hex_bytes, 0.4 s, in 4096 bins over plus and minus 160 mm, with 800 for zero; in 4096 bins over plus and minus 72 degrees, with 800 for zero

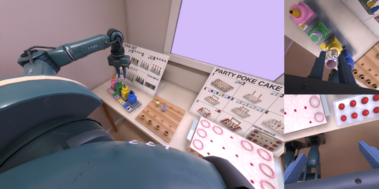R 451 240 -89, 0 100 0, 79 0 -62, 110. L -123 339 488, 0 100 -1, 98 -1 -20, 25. Base. Head 38 46. Camera 533, 0 72 69, 100 0 0

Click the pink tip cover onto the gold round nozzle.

800800800800800800000A6F4227E47FC805801D88800800800800800
